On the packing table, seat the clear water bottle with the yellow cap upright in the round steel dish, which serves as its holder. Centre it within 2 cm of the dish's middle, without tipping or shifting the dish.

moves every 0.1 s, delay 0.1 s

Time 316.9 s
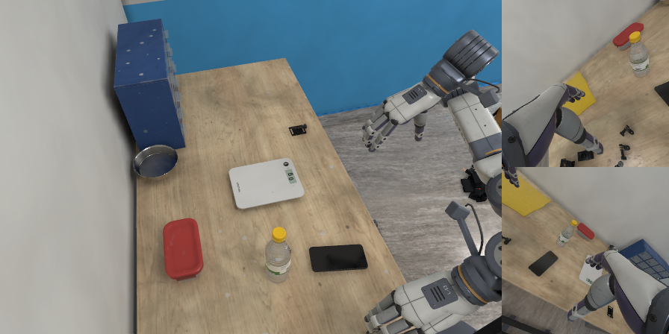C548 R578641392500600500402500478096t515488623i521606624m504606625r487607622l472604602e637646450 L561657302500600500598500522096t515512623i521394624m504394625r487393622l472396602e599623226

hold
R498501499499500500500
R495503498497501500500
R488507496493502500500e494510501
R481512493489504500500e498512502
R475516491486506500500e507507502
R472518490484506501500e515503502
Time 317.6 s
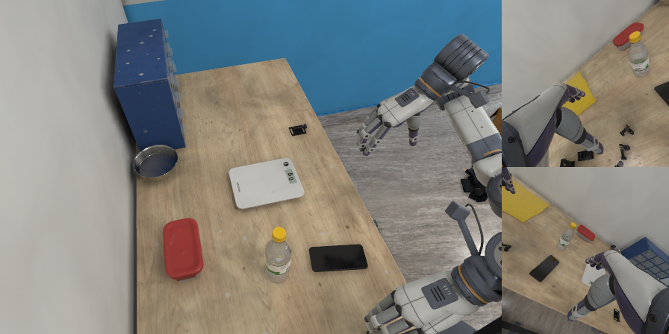C548 R572644390500599489402498482096t515488623i521606624m504606625r487607622l472604602e636650451 L561657302500600500598500522096t515512623i521394624m504394625r487393622l472396602e599623226

R470520489482506501500
R469520488481507501500
R468521488481507501500
R468521488481507501500
R469521489482507501500
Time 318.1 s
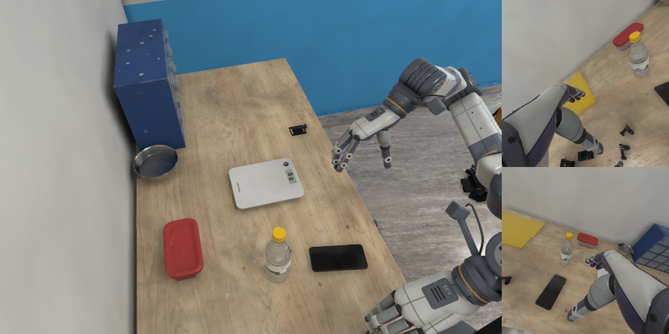C548 R557654383496591459400493494096t515488623i521606624m504606625r487607622l472604602e641650451 L561657302500600500598500522096t515512623i521394624m504394625r487393622l472396602e599623226

R469521488482507501500
R469521488481507501500
R469521488481507501500
R469522488481507501500
R469522487482507500500
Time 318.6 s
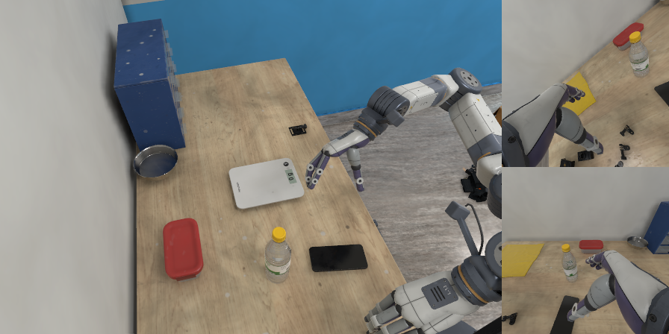C548 R542664376489574434401493508096t515488623i521606624m504606625r487607622l472604602e638651451 L561657302500600500598500522096t515512623i521394624m504394625r487393622l472396602e599623226

R469522487481507500500
R469522487481507501500
R470522488482507501500
R471521488483507501500
R474519489485506500500
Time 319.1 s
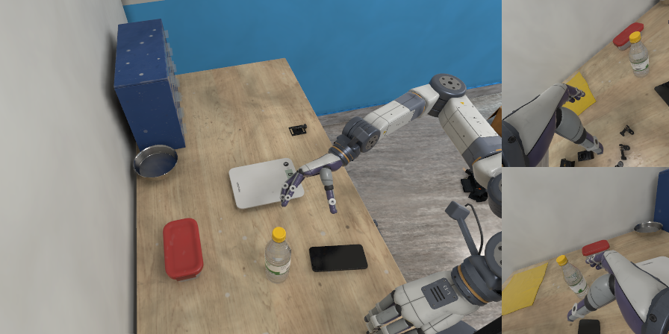C548 R526674369480550415402497521096t515488623i521606624m504606625r487607622l472604602e627657450 L561657302500600500598500522096t515512623i521394624m504394625r487393622l472396602e599623226

R478516490487505500500
R483512493491504500500
R488508495
R493504498
hold
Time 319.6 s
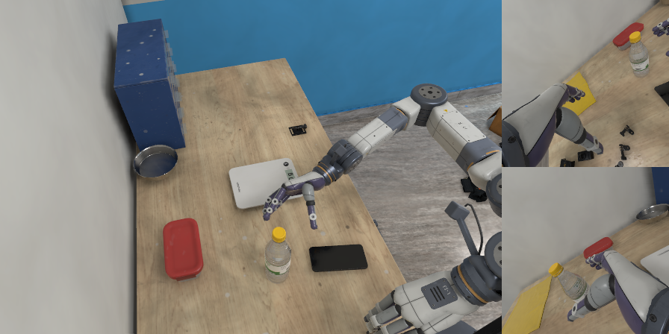C548 R517680365475536410404500527096t515488623i521606624m504606625r487607622l472604602e620662448 L561657302500600500598500522096t515512623i521394624m504394625r487393622l472396602e599623226

hold
R500500500t500501500i500499500m500499500r500499500l500499500
R498503497t500505501i500495501m500495500r500495500l500497502
R496506493i500493501
R492512487t500507501i500493501m500495500r500495500
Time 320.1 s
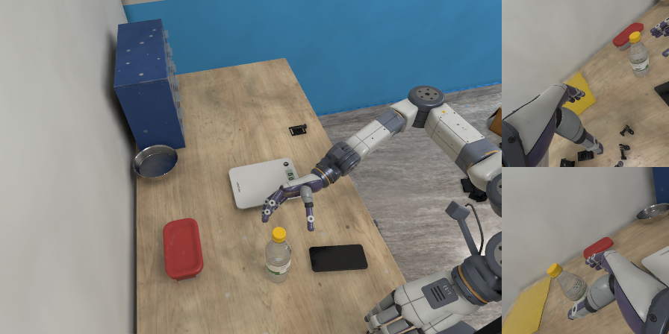C548 R516681363475536410404500527094t515492624i521600625m504602625r488602622l472602604e619663448 L561657302500600500598500522096t515512623i521394624m504394625r487393622l472396602e599623226

R490516481i500496500m500495500r500495500l500497501
R489516477t500502500i500500499m500499500l500496502
R491513476t500509501i500496500m500498500
R493510479t500501500i500499500m500499500r500499500l500502499
R495507483i500500501m500497500l500499501
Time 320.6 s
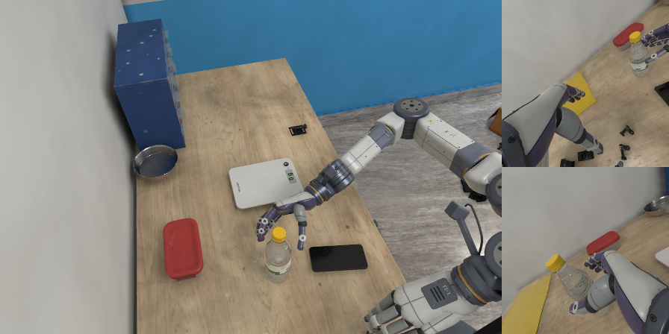C548 R511688353475536410404500527080t515501625i521594625m504598625r488597622l472599605e609672444 L561657302500600500598500522096t515512623i521394624m504394625r487393622l472396602e599623226

R497505488i500502500m500498500
R498503493m500499500
R499502497
hold
hold
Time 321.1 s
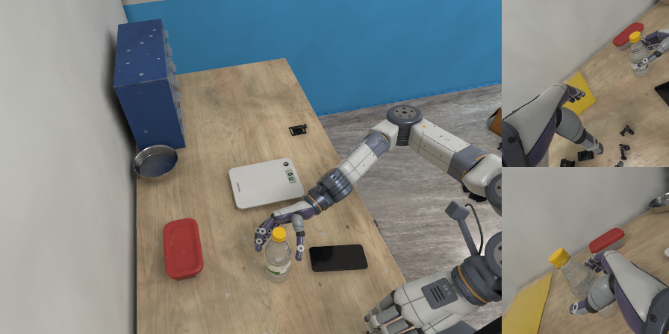C548 R510689349475536410404500527084t515498625i521596625m504596625r488597622l472597606e607675442 L561657302500600500598500522096t515512623i521394624m504394625r487393622l472396602e599623226

hold
Rt500511500i500488500m500488500r500488500l501492503
hold
Rt500511500i500489500m500488500r500488500l500492502
Rt500510500i500488500m500488500r500488500l500486501
Rt500510500i500501500m500501500r500488500l500488500
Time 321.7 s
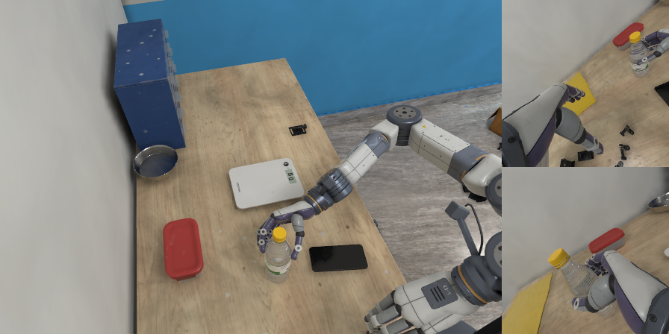C548 R510689349475536410404500527058t515509625i521582626m504582626r488582622l473584610e607674442 L561657302500600500598500522096t515512623i521394624m504394625r487393622l472396602e599623226

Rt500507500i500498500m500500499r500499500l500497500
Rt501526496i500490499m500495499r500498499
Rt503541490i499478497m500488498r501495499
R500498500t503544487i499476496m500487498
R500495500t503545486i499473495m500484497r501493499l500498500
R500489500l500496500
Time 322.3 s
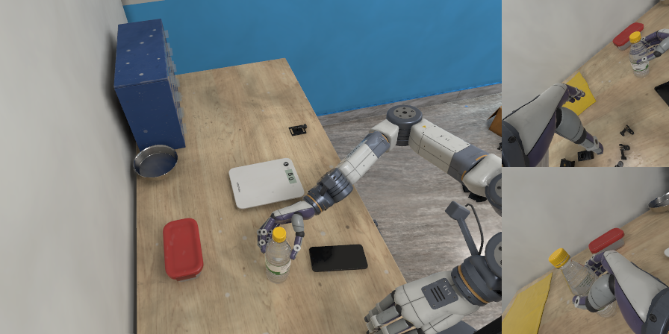C548 R510689349475536410404500527055t515513625i521583626m504583625r487583622l473581610e607674442 L561657302500600500598500522096t515512623i521394624m504394625r487393622l472396602e599623226

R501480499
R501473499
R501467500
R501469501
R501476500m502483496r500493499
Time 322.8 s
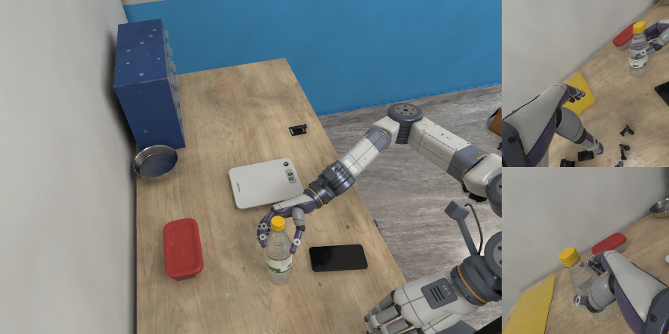C548 R510678349475536410404500527052t514514625i521579626m502583626r488582621l473577610e606671442 L561657302500600500598500522096t515512623i521394624m504394625r487393622l472396602e599623226

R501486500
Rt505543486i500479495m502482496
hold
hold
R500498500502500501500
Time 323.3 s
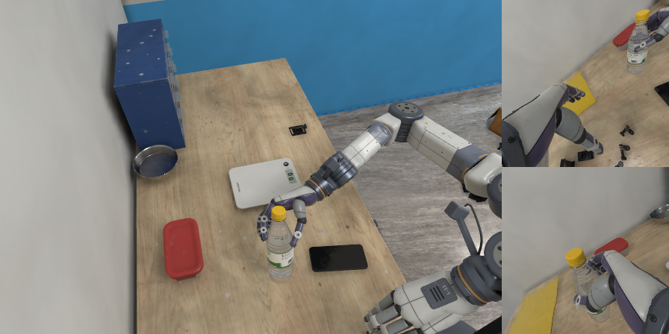C548 R510674349475536410404500527051t514514624i522577625m503583626r487581621l473577610e606671442 L561657302500600500598500522096t515512623i521394624m504394625r487393622l472396602e599623226

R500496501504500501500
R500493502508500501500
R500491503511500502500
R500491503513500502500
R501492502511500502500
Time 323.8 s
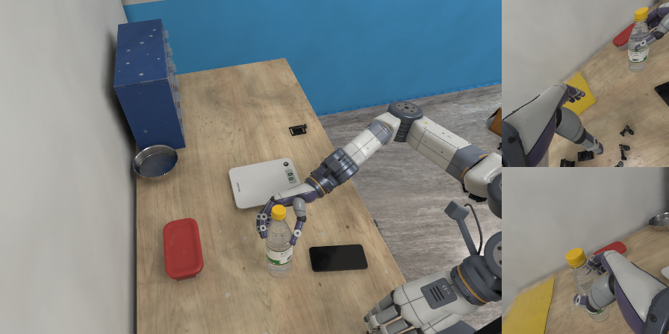C548 R510672350474546415404495527051t514514625i522577625m503583626r487581621l473577610e604670441 L561657302500600500598500522096t515512623i521394624m504394625r487393622l472396602e599623226

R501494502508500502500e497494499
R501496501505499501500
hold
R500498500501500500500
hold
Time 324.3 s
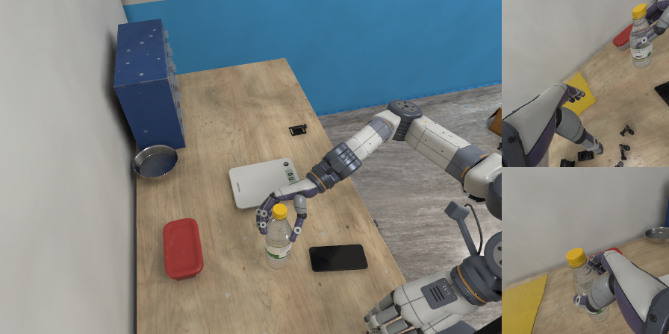C548 R510671351474554420404491525051t515514625i522577625m504583626r487581621l473577610e603668441 L561657302500600500598500522096t515512623i521394624m504394625r487393622l472396602e599623226

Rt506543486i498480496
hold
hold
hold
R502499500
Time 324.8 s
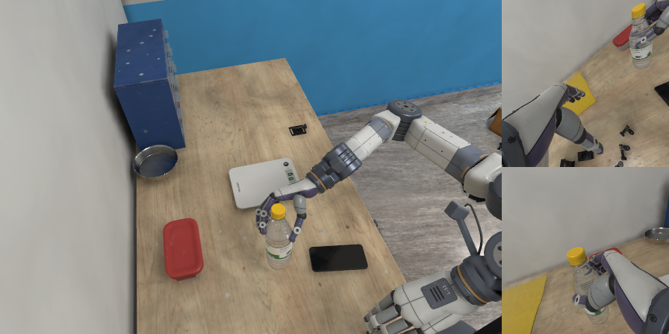C548 R509670351473554420404491526051t517514625i520578625m503582626r487580621l473577610e603668441 L561657302500600500598500522096t515512623i521394624m504394625r487393622l472396602e599623226

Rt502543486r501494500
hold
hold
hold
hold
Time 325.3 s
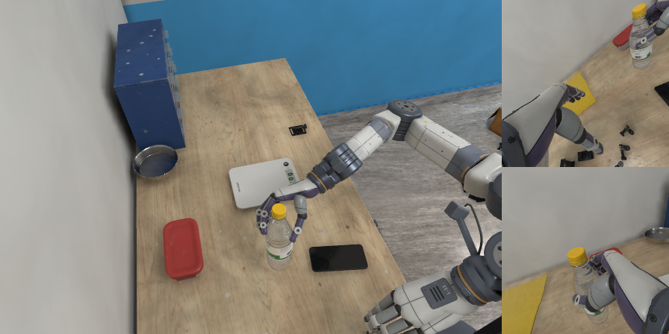C548 R510671351473554420404490526051t516514625i520578625m503582626r487580622l473577610e603668441 L561657302500600500598500522096t515512623i521394624m504394625r487393622l472396602e599623226

hold
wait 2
R501502500501500501500t501543486
R501508500502500501500
R501517499503500501500
R500523498504500501500
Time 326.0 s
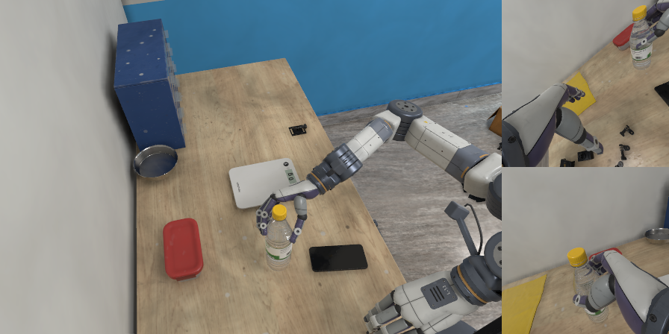C548 R510673351473556421404489525051t515514625i520578625m503583626r487580622l473577610e603669441 L561657302500600500598500522096t515512623i521394624m504394625r487393622l472396602e599623226

R500525498504500501500
R500522499
R501518499
R501514499
R501509499
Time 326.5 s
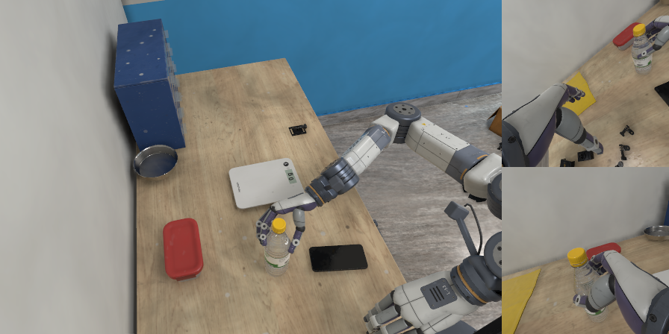C548 R509685350472558424404487525051t515514625i520578625m503583626r487580622l473577610e604671441 L561657302500600500598500522096t515512623i521394624m504394625r487393622l472396602e599623226

R501505500
R500501500
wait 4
R501500500t501533491i500484497m501487497r501495499
Rt500512498i500495499m500495499r500498500
Rt500499500i500501500m500501500r500501500l500501500
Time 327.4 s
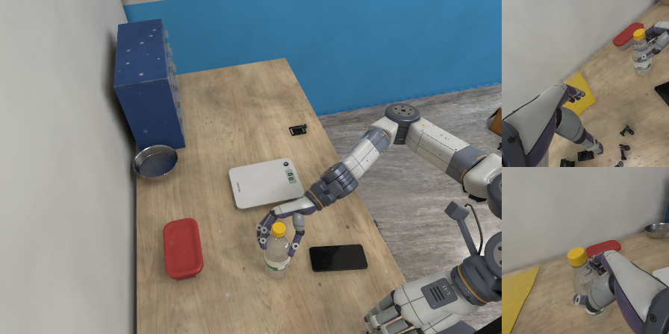C548 R509687350472558424404487525052t515514624i520578625m503583626r487580622l473577610e604672441 L561657302500600500598500522096t515512623i521394624m504394625r487393622l472396602e599623226

Rt500498500i500503500m500503500r500504500l500504500
Rt500496500i500505500m500505500r500505500l500505500
Rt500484499i500517500m500517499r500516500l500513499
Rt500487499m501515499r500510500l500512498
Rt500493500i500507500m501505500
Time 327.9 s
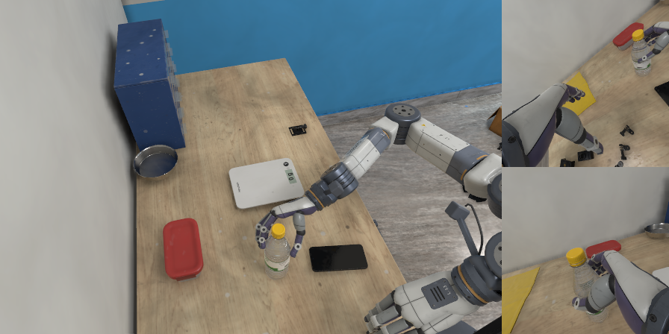C548 R510687350472558424404487525077t515502624i520591626m503596626r487593622l472589609e604672441 L561657302500600500598500522096t515512623i521394624m504394625r487393622l472396602e599623226

Rt500501500m500495500l500504499
R500502501499500500500m500494500
R500503501497500500500r501500500
R500506502494500499500
R500509503490500497500
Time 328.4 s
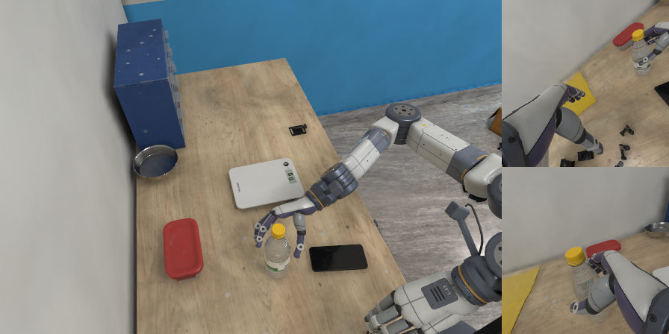C548 R510687350472556422404488525079t515500624i520594626m504594625r487594622l472595607e604672441 L561657302500600500598500522096t515512623i521394624m504394625r487393622l472396602e599623226

R501511504488500497500
R501511505487500497500
R501510504489500497500
R501508503491500497500
R500505501494500498500
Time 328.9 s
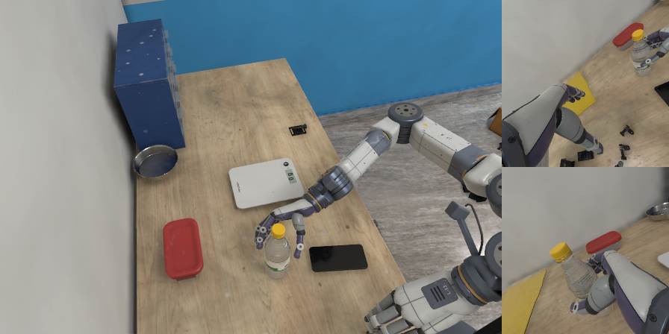C548 R510692352475542413404498526079t515500624i520594626m504594625r488594622l472595607e608673443 L561657302500600500598500522096t515512623i521394624m504394625r487393622l472396602e599623226

R500503501496500499500
hold
hold
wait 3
R499501500
hold
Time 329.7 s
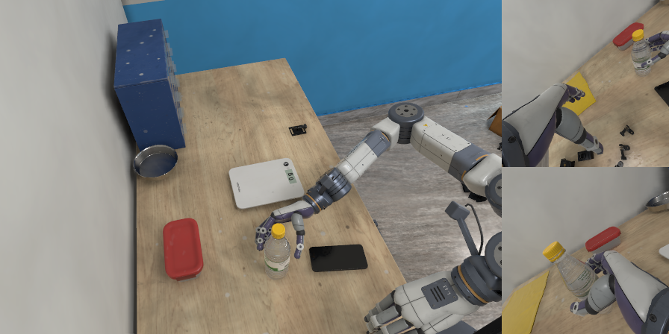C548 R510693352475538411404500527079t515500624i520594626m504594625r488594622l472595607e608673443 L561657302500600500598500522096t515512623i521394624m504394625r487393622l472396602e599623226

hold
hold
R500500499t500514500i501489500m500488500r500489500l500482502
R499500498
R499500498t500513500i500490500m500488500r500489500l500486501
Rt500501500i500501500m500499500r500492500l500499500
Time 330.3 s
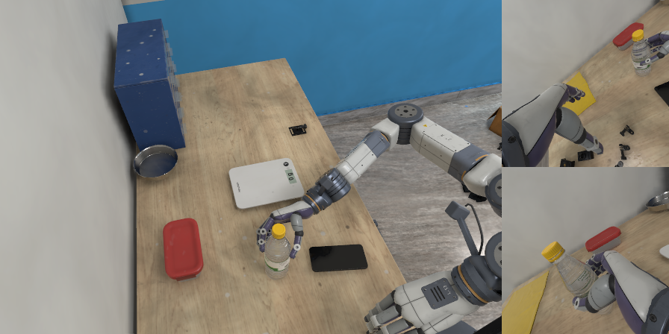C548 R510693352475538411404500527059t515511624i521584626m504584625r488583622l472577609e607674443 L561657302500600500598500522096t515512623i521394624m504394625r487393622l472396602e599623226

Rt501516499i499494500m500496500r500498500l500505500
Rt502534493i499485498m500492498r500497499
Rt504546486i499477496m500487497r500494499
hold
Rt504545485i500475496m501484497l500498500
Rm501483497
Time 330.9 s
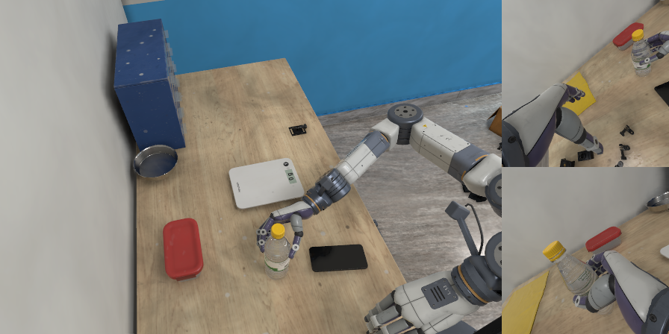C548 R510693352475538411404500527055t515514624i521583625m504584625r487583622l472581609e607674443 L561657302500600500598500522096t515512623i521394624m504394625r487393622l472396602e599623226

hold
R500499500
R500497500
R500493500
R500484499
R500476499
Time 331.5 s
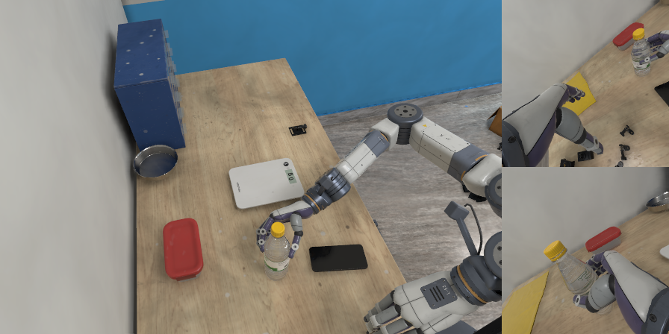C548 R510691352476538411404500527055t515514624i521583625m504584625r487583622l472580609e607673443 L561657302500600500598500522096t515512623i521394624m504394625r487393622l472396602e599623226

R501469500
R501467501
R501472501
R501482500
R500490500
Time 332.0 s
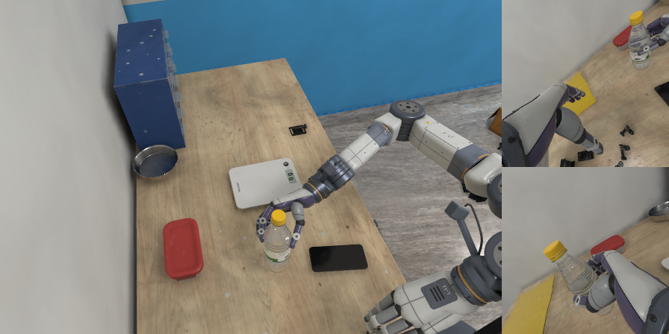C548 R510678352476538411404500527055t515514624i521583625m504584625r487583622l472580609e607670443 L561657302500600500598500522096t515512623i521394624m504394625r487393622l472396602e599623226

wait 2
R501499500
hold
B500498501
B500490504
B500479508
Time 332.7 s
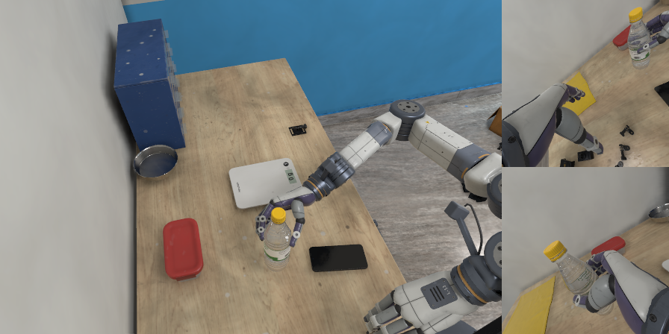C548 R509677352476538411404500526055t515514624i521583625m504584625r487583622l472580609e606670444 L561657302500600500598500522096t515512623i521394624m504394625r487393622l472396602e599623227

B500468513
B500459517
B499450520
B498445522
B497439524
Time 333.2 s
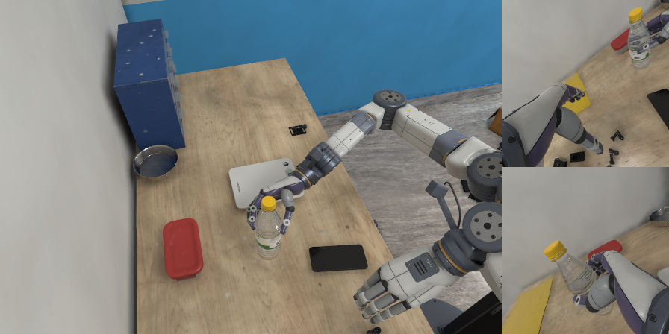C548 R503678363481538409402500521055t515514624i521583625m504584625r487583622l472580609e592670462 L557657316500600500596500528096t515512623i521394624m504394625r487393622l472396602e600623245

Rt503545485r501493499 B495437526
B494435527
B493435527
B492438525
B491443523
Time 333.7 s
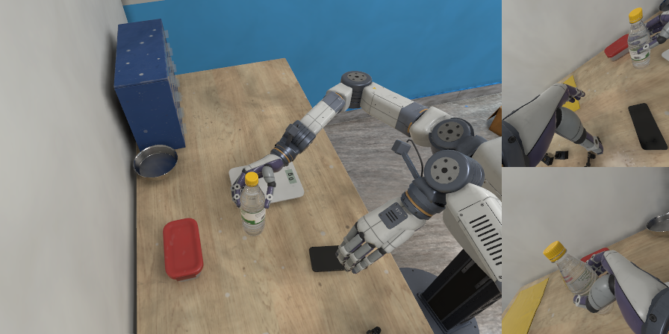C548 R493678381490538408401500510055t514514624i521583625m504584625r488583621l472580609e573670489 L552657340500600500593500537096t515512623i521394624m504394625r487393622l472396602e602623274

B491449521
B492456519
B493464515
B494473511
B496484506
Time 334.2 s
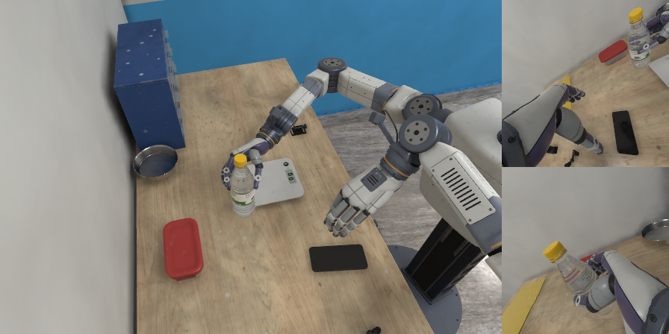C548 R487678394497538407400500503055t514514624i521583625m504584625r488583621l472580609e560670506 L549657358500600500590500544096t515512623i521394624m504394625r487393622l472396602e604623293

hold
hold
hold
hold
hold
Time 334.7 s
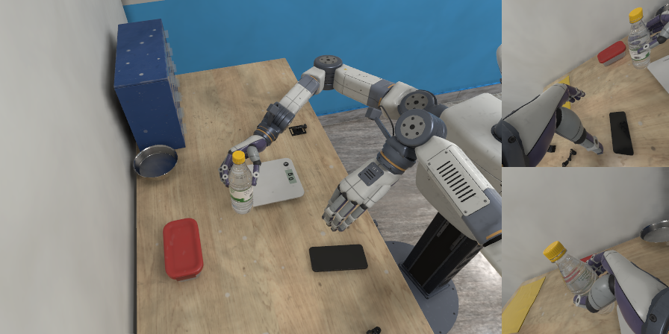C548 R487678394498538408400500503055t514514624i521583625m504584625r488583621l472580609e560670507 L549657358500600500590500544096t515512623i521394624m504394625r487393622l472396602e604623294

hold
hold
hold
R498498502500502500500
R495498505500504500500
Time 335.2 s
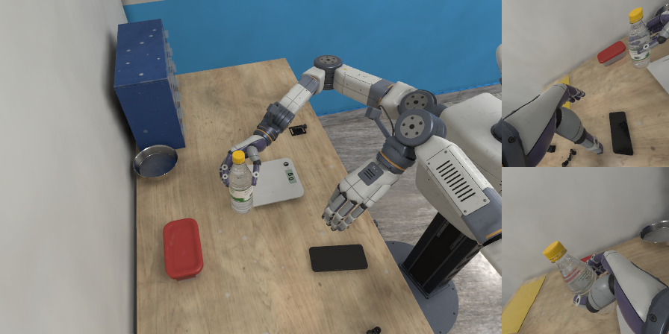C548 R487678395497538407400500503055t514514624i521583625m504584625r488583621l472580609e560670507 L549657359500600500590500544096t515512623i521394624m504394625r487393622l472396602e604623294

R489498509500508500500
R484498513500512500500
R478497517500516500500
R473497520500519500500
R471498522500520500500
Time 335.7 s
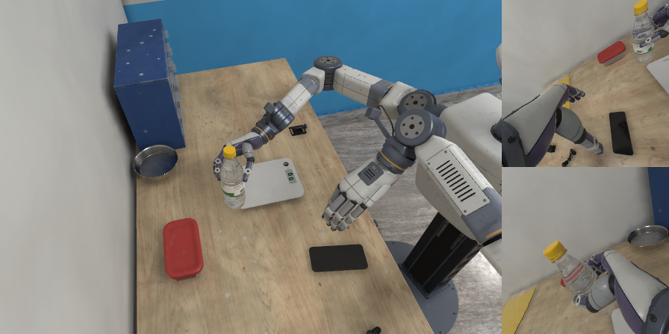C548 R478677401480538410402501522055t514514624i521583625m504584625r488583621l472580609e559671506 L549657359500600500590500544096t515512623i521394624m504394625r487393622l472396602e604623294

R470498522500520500500
R471497522500521500500
R471498521501521500500
R471498520501521500500
R470498520500521500500
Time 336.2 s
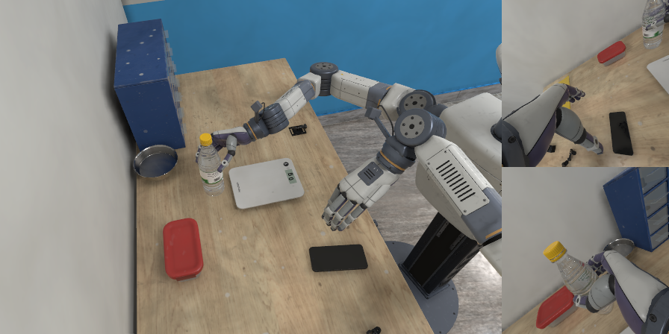C548 R462677413450539422416501554055t514514624i521583625m504585625r488583621l472580609e554676501 L549657359500600500590500544096t515512623i521394624m504394625r487393622l472396602e604623294

R470498520500521500500
R470499521500520500500
R472499519501519500500e484504479
R474499517501518500500e484491482
R473499516500519500500e482473483
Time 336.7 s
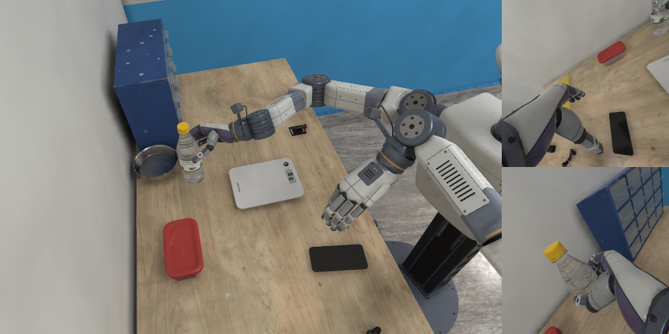C548 R446677424427539444439501579055t514514624i521583625m504585625r488583621l472580609e547678492 L549657359500600500590500544096t515512623i521394624m504394625r487393622l472396602e604623294

R471498518500520500500e483468483
R470498520500520500500e481473476
R470499520501520500500e482482472
R469500520501521500500e481485466
R469500520500521500500e481490461
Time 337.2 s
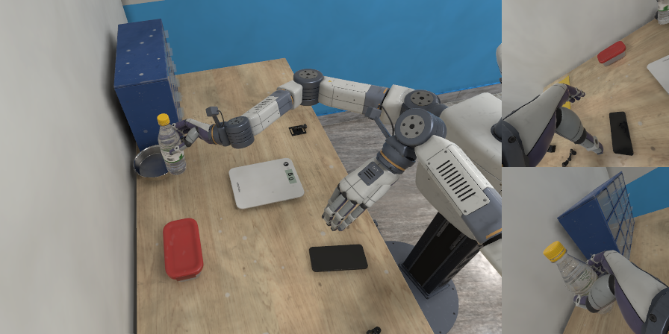C548 R430677434412539471469500595055t514514624i521583625m504585625r488583621l472580609e538666479 L549657359500600500590500544096t515512623i521394624m504394625r487393622l472396602e604623294

R470500519500520499500e482489458
R472501517500519499500t505545485i499475496e483487454
R476500515501517499500e486488452 Le500501499
R480500512500514500500e490490453 Le500499499
R486500509500510500500e493494462
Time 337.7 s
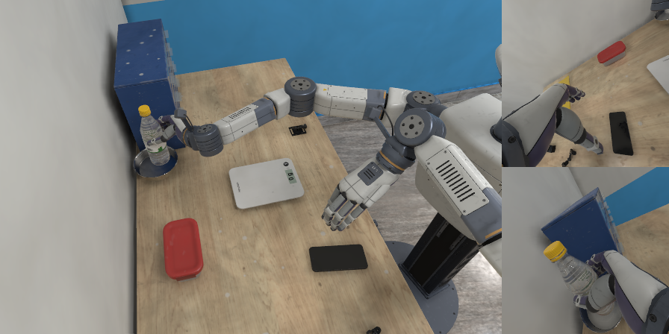C548 R416678445408539501501500600055t515514624i521583625m504584625r488583621l472580609e530661457 L549657359500600500590500544096t515512623i521394624m504394625r487393622l472396602e604623294

R491500505500507500500e496496469
R496500502
hold
hold
hold
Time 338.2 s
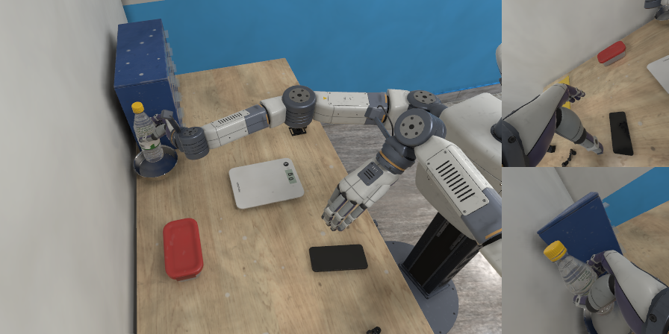C548 R412678447408539508509500600055t515514624i521583625m504584625r488583621l472580609e529660449 L549657359500600500590500544096t515512623i521394624m504394625r487393622l472396602e604623294

hold
R501498500
hold
R502497500
hold
R502497500
hold
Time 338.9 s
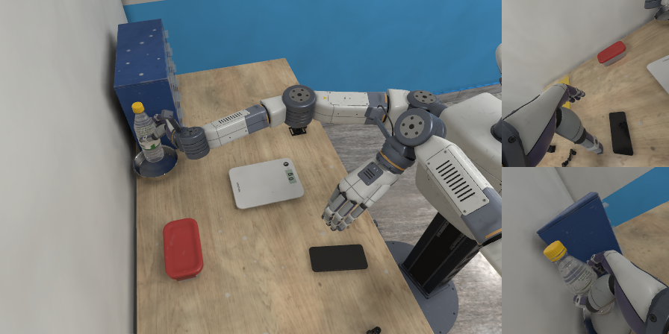C548 R412678447408539508509500600055t515514624i521583625m504584625r488583621l472580609e529660450 L549657359500600500590500544096t515512623i521394624m504394625r487393622l472396602e604623294

hold
R501499500
R501502499
R501506498
R501512497500501499500e499501493 Le500500500
R500517497e499501491
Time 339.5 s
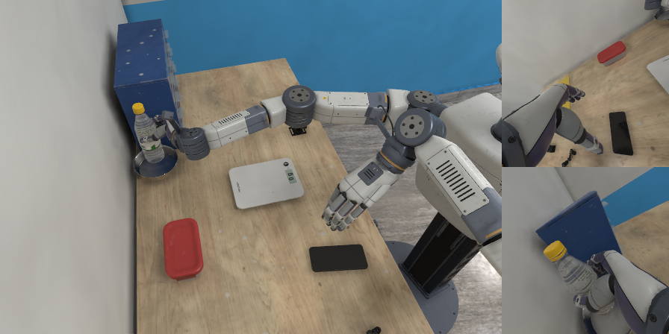C548 R412680447409540508509500600055t515514624i521583625m504584625r488583621l472580609e529661449 L549657359500600500590500544096t515512623i521394624m504394625r487393622l472396602e604623294

R500517496e499501492
R501515497e499501495
R501512498e499501496
R501508499e499501496
R501505499e499501497
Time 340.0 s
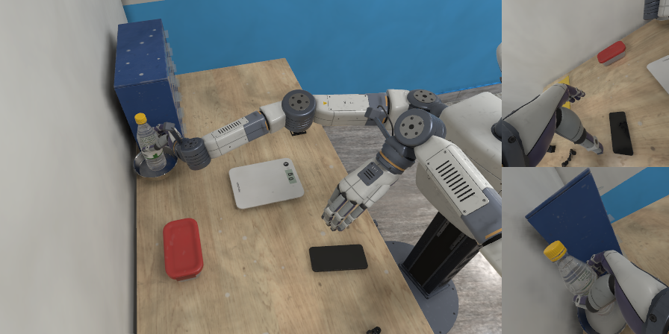C548 R412688446409540509510500600055t515514624i521583625m504584625r488583621l472580609e529662445 L549657359500600500590500544096t515512623i521394624m504394625r487393622l472396602e604623294

R501502499
R501501499
hold
hold
R500502499t501524495i499487499m500492499r500497500
Rt499500500i499500500m500499500r499500500
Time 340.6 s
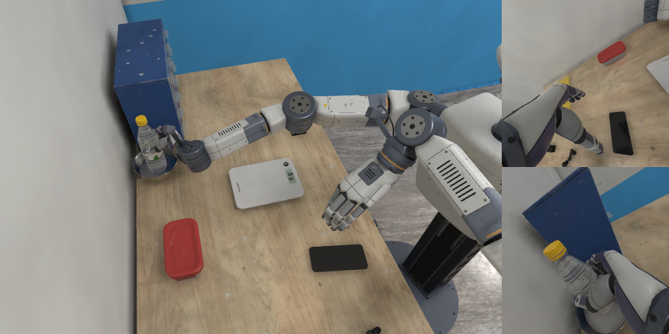C548 R412689445409540509510500600055t515514624i521583625m504584625r488583621l472580609e529662445 L549657359500600500590500544096t515512623i521394624m504394625r487393622l472396602e604623294

Rt500498500i500502500m500502500r500502500l500502500
Rt500497500i500504500m500504500r500504500l500505500
Rt500487499i500510500m500510500r500510500l500510499
Rt500483499i500514500m500516500r500513500l500512498
Rt500489500i500509500m500509500r500507500
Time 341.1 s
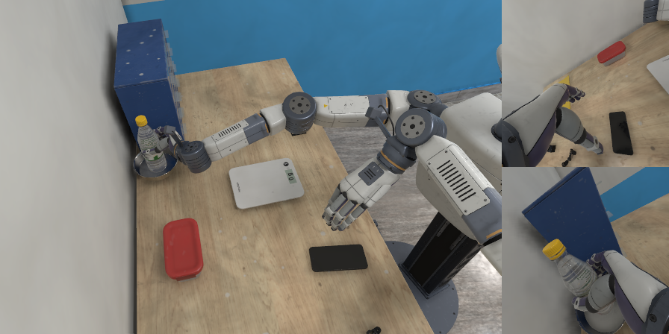C548 R412690445409540509510500600074t515503624i521592626m504593625r487591622l472588609e529662444 L549657359500600500590500544096t515512623i521394624m504394625r487393622l472396602e604623294

R500499501t500497500i500500499m500499500
R502499501t500502501i500496500l500503499
R506499500t500502500
R515497499
R526496498
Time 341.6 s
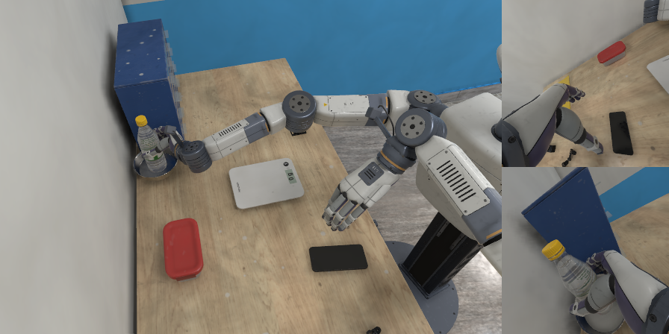C548 R414690445409540509510500599082t515498624i521595625m504596625r487596622l472597606e529660449 L549657359500600500590500544096t515512623i521394624m504394625r487393622l472396602e604623294

R538493495
R547489491
R550484487
R550481484
R541482485
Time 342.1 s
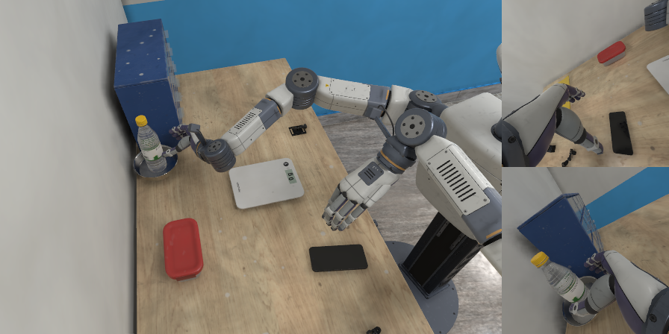C548 R434684441409540509510500600082t515498624i521595626m504595626r487596622l472597606e533653468 L549657359500600500590500544096t515512623i521394624m504394625r487393622l472396602e604623294

R529487488e505487509
R516493493e503491504
R506497497e501494500
hold
hold
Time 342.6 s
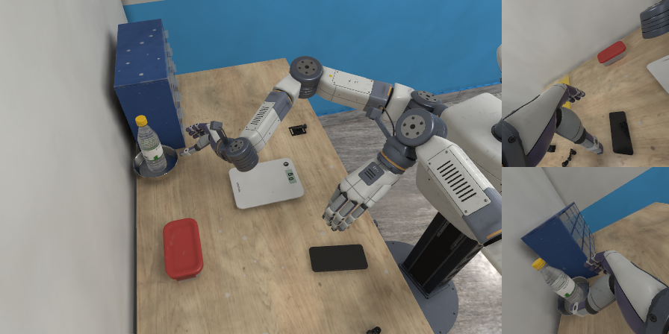C548 R445680437409540509510500600082t515498624i521595626m504595626r487596622l472597606e535649470 L549657359500600500590500544096t515512623i521394624m504394625r487393622l472396602e604623294

hold
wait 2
R500501499
R499502499
hold
hold
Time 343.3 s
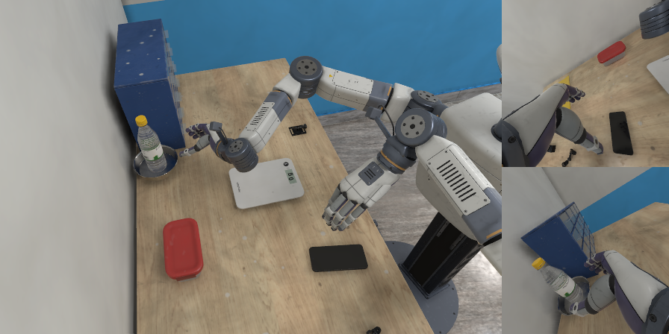C548 R445680436409540509510500599082t515498624i521595626m504595626r487596622l472597606e534649469 L549657359500600500590500544096t515512623i521394624m504394625r487393622l472396602e604623294

hold
hold
hold
hold
hold
